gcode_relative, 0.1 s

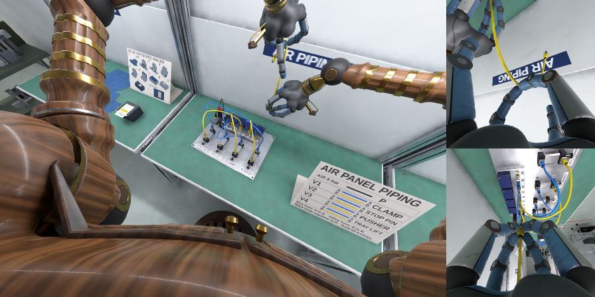R 694 -79 326, 15 51 -85, -44 80 40, 17, tips 0 -18 179, 18 0 180, 0 18 180, -19 0 180. L 775 -59 573, 49 -40 -77, 13 91 -39, 0, tips 0 8 163, 116 0 177, -1 -9 163, -115 0 177. Base. Camera 104 16 872, 49 13 -86, 25 -97 0

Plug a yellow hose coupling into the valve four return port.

T1 G91 G1 X0.0 Y0.0 Z0.0 A0.0 B0.0 C0.0 S0.0
T1 M100 (thumb) 0.0 -1.0 1.9
T1 M100 (index) 3.5 0.0 3.7
T1 M100 (middle) 0.0 4.2 3.8
T1 M100 (ring) -5.1 0.0 3.8
T2 G91 G1 X0.0 Y0.0 Z0.0 A0.0 B0.0 C0.0 S0.4
